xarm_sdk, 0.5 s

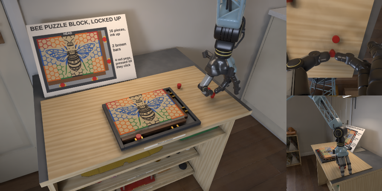R 595 -348 38, -1 -4 -100, -32 -95 4, 10, tips 0 -22 159, 30 95 176, 0 11 162, -30 94 176. Camera 263 371 591, 57 -54 -62, -68 -74 1
arm.set_servo_cartesian([594.6, -347.5, 38.2, 177.7, 0.1, -18.9])
arm.set_gripper_position(57)
arm.move_thumb(0.0, -22.4, 159.2)
arm.move_index(30.3, 94.8, 176.1)
arm.move_middle(0.0, 11.1, 161.7)
arm.move_ring(-30.3, 94.2, 176.5)

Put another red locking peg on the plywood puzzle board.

arm.set_servo_cartesian([595.3, -346.5, 34.5, 177.6, -0.2, -18.9])
arm.set_gripper_position(0)
arm.move_thumb(0.0, -6.6, 149.9)
arm.move_middle(0.0, -13.1, 143.9)
